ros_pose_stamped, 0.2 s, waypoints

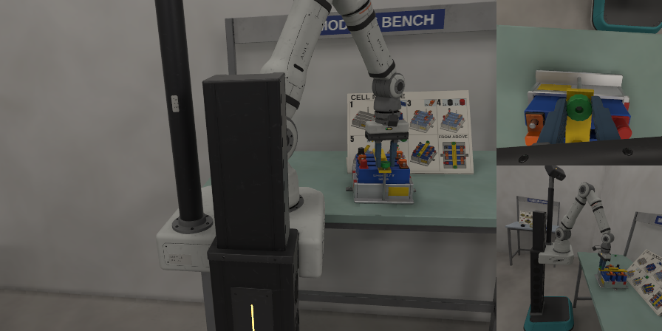R 355 -299 127, 0 0 -100, -14 99 0, 28. Base. Camera -898 -154 532, 93 20 -31, 19 -98 -6
pose: {position: {x: 0.3554, y: -0.2987, z: 0.1269}, orientation: {x: 0.072, y: -0.997, z: 0.000, w: 0.000}}
gripper: {position: 0.0284}
base: {forward: 0.0000, left: 0.0000, turn_left: 0.000}

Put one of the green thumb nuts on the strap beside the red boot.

pose: {position: {x: 0.3554, y: -0.2987, z: 0.1248}, orientation: {x: -0.172, y: -0.985, z: 0.000, w: 0.000}}
gripper: {position: 0.0014}
base: {forward: 0.0001, left: 0.0000, turn_left: 0.000}
